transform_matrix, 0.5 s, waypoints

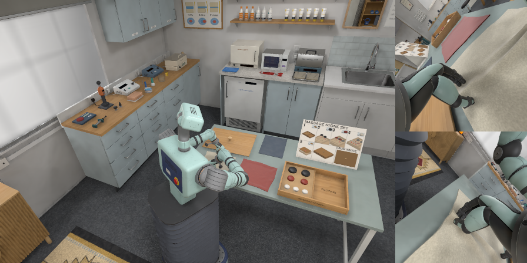R 332 180 16, 0 1 -100, -50 86 1, 1, tips 15 36 101, 18 50 105, 5 50 105. L 501 275 15, 0 0 -100, -49 87 -1, 36, tips 13 -12 105, 17 -60 106, 3 -63 106. Base. Camera -441 -889 1296, 44 70 -57, 82 -57 -6
right matrix: -0.865 -0.502 -0.001 0.332 -0.502 0.865 0.009 0.180 -0.003 0.009 -1.000 0.016; gripper: 0.001; thumb: 0.015 0.036 0.101; index: 0.018 0.050 0.105; middle: 0.005 0.050 0.105
left matrix: -0.869 -0.495 0.004 0.501 -0.495 0.869 -0.005 0.275 -0.001 -0.006 -1.000 0.015; gripper: 0.036; thumb: 0.013 -0.012 0.105; index: 0.017 -0.060 0.106; middle: 0.003 -0.063 0.106
base: 0.000 0.000 0.000

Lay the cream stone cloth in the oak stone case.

right matrix: -0.865 -0.501 -0.002 0.333 -0.501 0.865 0.003 0.179 0.000 0.003 -1.000 0.012; gripper: 0.000; thumb: 0.018 0.063 0.085; index: 0.016 0.026 0.093; middle: 0.004 0.035 0.099
left matrix: -0.869 -0.495 -0.001 0.501 -0.495 0.869 0.000 0.276 0.001 0.000 -1.000 0.012; gripper: 0.014; thumb: 0.013 -0.022 0.104; index: 0.017 -0.055 0.105; middle: 0.004 -0.052 0.105
